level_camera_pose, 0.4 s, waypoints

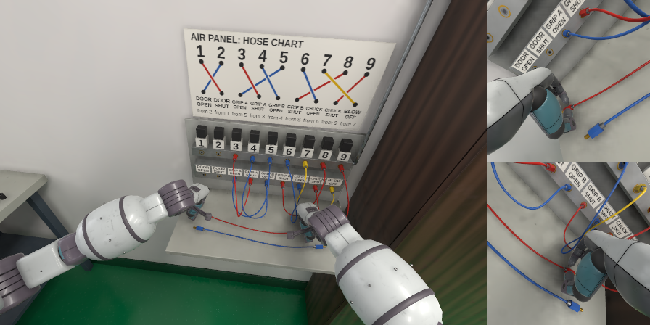R 253 694 480, 17 98 7, -3 -6 100, 6, tips 24 39 133, 27 76 135, 9 55 92. L -149 693 558, -15 98 12, -27 7 -96, 5, tips 24 -39 132, 27 -75 134, 9 -54 91. Base. Camera 708, 3 63 78, 100 -4 0
R563673370517598507497494600006t500500500i500500500m500500500 L463673389485598512473507404005t500500500i500500500m500500500 B500500500

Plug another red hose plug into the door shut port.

R563677371516598507496493600005t500500501i500501501m499500501 L464677390486598512471507405006t500500501i500498501m499500501
